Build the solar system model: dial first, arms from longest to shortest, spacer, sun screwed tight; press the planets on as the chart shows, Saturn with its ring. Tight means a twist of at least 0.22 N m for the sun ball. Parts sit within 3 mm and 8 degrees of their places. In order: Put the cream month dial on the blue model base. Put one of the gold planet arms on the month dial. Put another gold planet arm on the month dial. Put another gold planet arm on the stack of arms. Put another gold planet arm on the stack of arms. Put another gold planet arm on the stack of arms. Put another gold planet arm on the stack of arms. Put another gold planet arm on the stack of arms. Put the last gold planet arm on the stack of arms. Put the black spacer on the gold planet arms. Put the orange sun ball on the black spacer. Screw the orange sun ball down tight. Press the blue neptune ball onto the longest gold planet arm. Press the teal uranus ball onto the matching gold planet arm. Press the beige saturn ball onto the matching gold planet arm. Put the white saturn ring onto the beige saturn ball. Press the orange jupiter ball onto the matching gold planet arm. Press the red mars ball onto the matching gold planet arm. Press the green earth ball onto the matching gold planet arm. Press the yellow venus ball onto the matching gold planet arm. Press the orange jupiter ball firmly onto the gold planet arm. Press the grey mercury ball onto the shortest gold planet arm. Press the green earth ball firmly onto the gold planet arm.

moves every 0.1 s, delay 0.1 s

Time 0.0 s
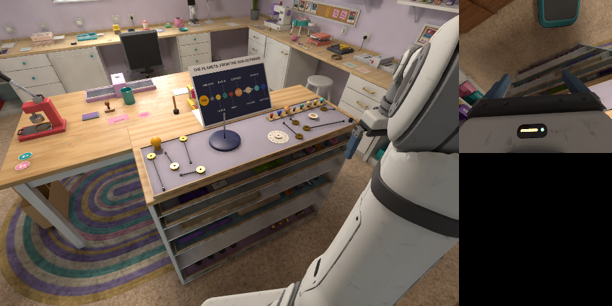C543 R592600359500600500401500489110e542518284

hold
B500500498
B502500493
B503500484
B504500472
R501500499 B506500462
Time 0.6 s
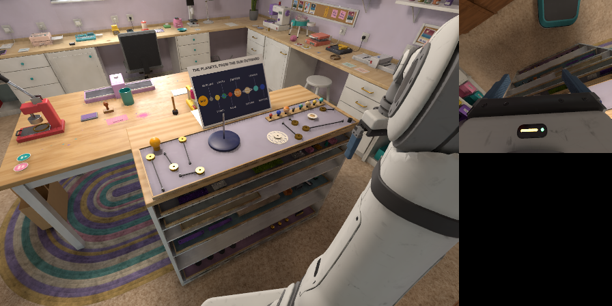C543 R592600359500600500401500489110e542518284

B508499453
B510499443
B511499433
B512498425
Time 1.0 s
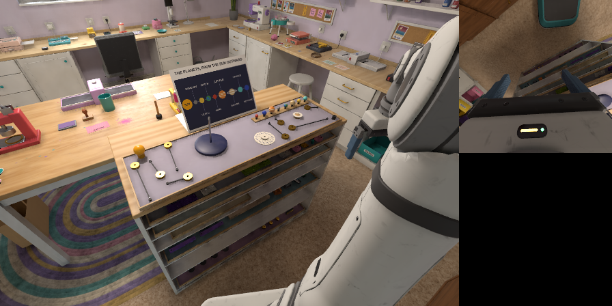C543 R592600358500600500401500489110e542518284

R501500499 B513497415
B515496408
B515497404
B515496396
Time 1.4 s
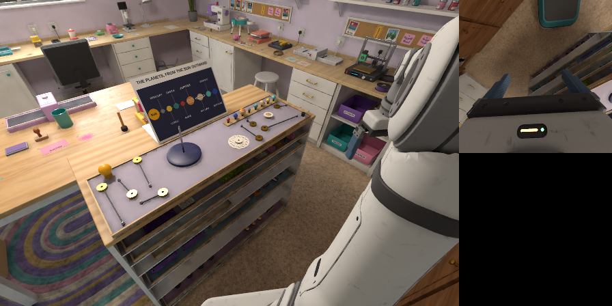C543 R592600358500600500401500489110e542518284

B516494393
B517492393
B516494393
B517492395
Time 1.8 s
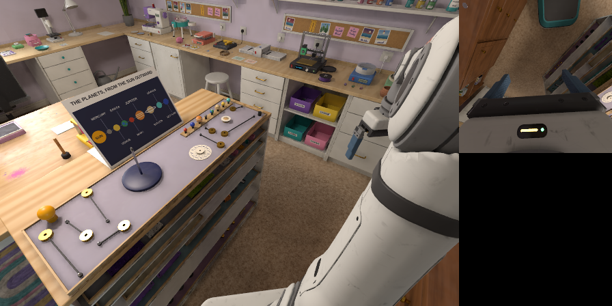C543 R592601358500600500401500489110e541518283

B521487405
B519489409
B514494413
B516488421
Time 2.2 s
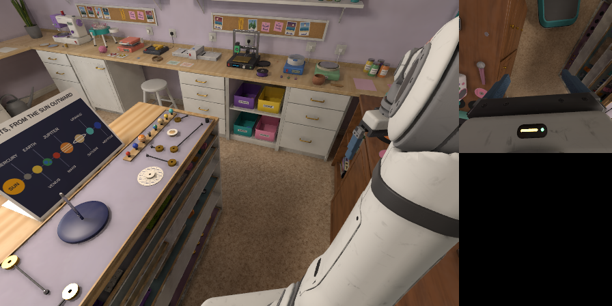C543 R592602358499600499401499489110e540518282

B515485430
B512489431
B512487430
B512483437
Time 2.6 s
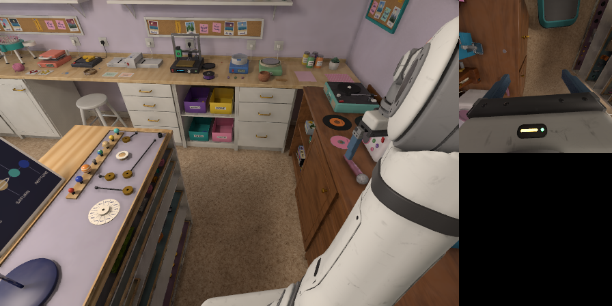C543 R592601358500600500401500489110e542518284

B509485440
R498499498 B506485439
B508481450
B507480458
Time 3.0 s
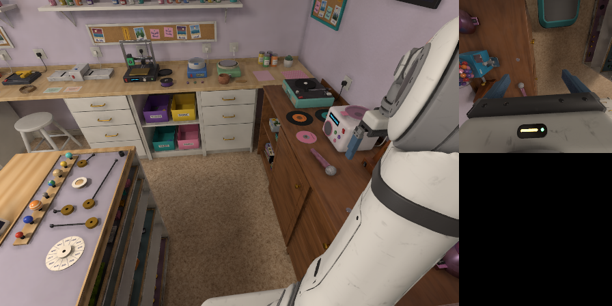C542 R593600359500600500401500489110e543517285

B505481463
B504480468
R500499500 B504479475
B503479479
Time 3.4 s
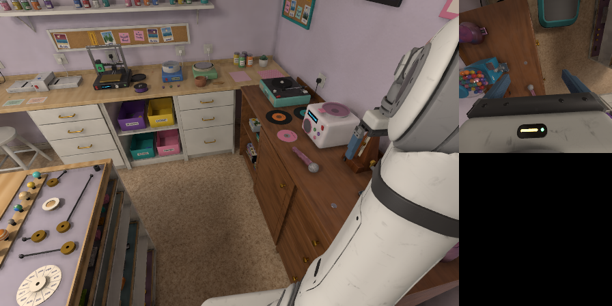C543 R593600358500600500401500489110e543518285

B502479486
R498499498 B503478494
B504478502
B506478512
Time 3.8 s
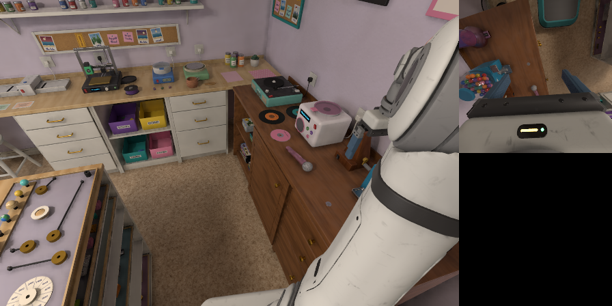C543 R592600359500600500401500489110e542518284

R499499500 B509479523
B511479535
B513479550
R499500500 B515480562
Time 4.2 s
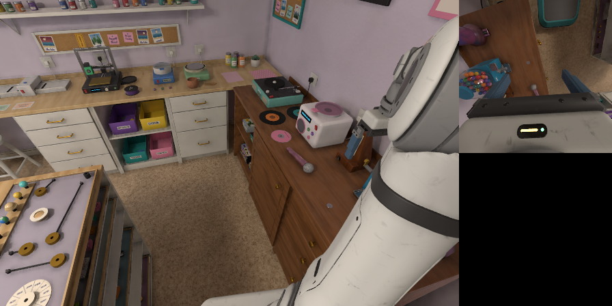C543 R592600359500600500401500489110e542518284

R499500501 B517480576
B519481588
R499500501 B520482600
B522483609
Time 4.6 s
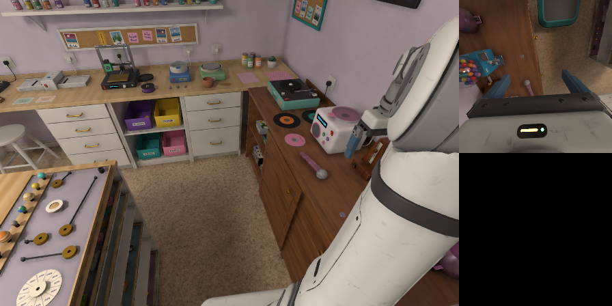C543 R592600359500600500401500489110e542518284

R499500500500499500500 B524485617
B525486624
B525486629
B525488634
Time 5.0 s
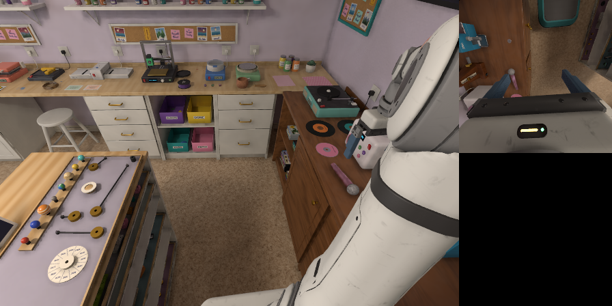C543 R592600359500600500401500488110e542518284

B526492636
R496500502 B526493642
B525493647
B528499645
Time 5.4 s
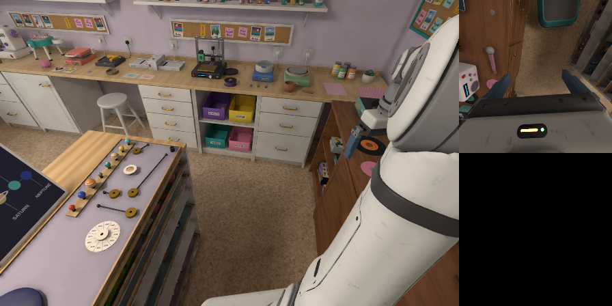C543 R592600359500600500401500488110e542518283

B529501644
B527498643
B529503644
B532508632
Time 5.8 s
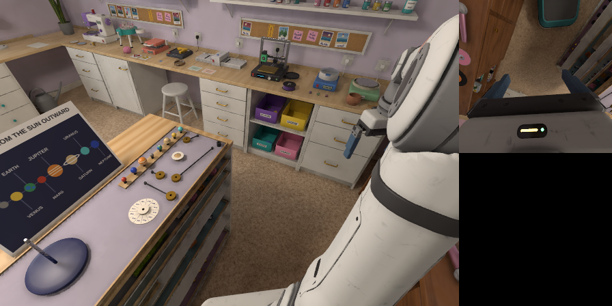C543 R591600359500600500401500488110e541518284

B526503621
B525504619
B529513598
R488501507 B529511586
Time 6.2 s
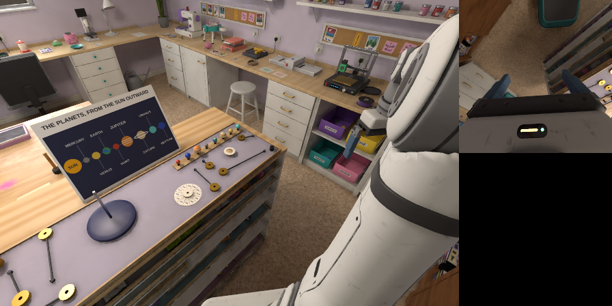C542 R590600360499600501401499488110e538518287

R502501499 B526506580
B528512575
B527514565
B521507557
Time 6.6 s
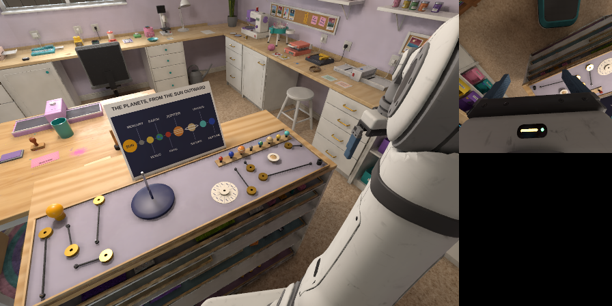C542 R591600359499600501401499488110e539518285

R511499492501501501500 B519510554
B517515545
B514513547
B512513547
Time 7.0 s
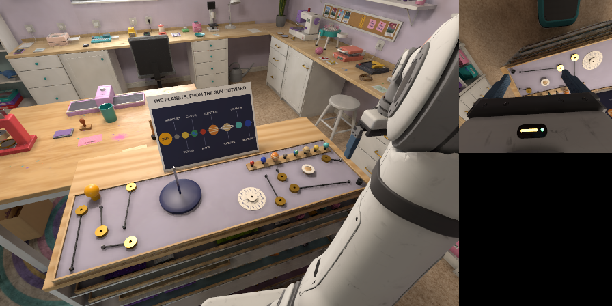C543 R592600358500600500401500489110e543517283

B512517536
B509517534
B507516533
B507518525
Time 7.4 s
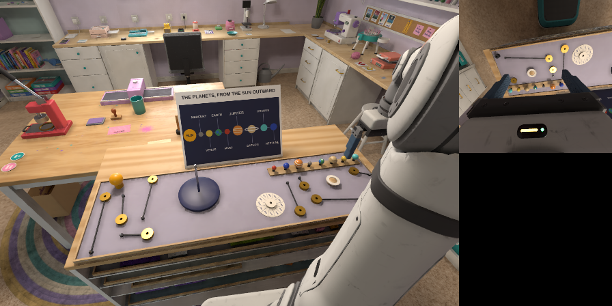C543 R592600358500600500401500489110e543517283

B504519519
B502518516
B501519512
hold
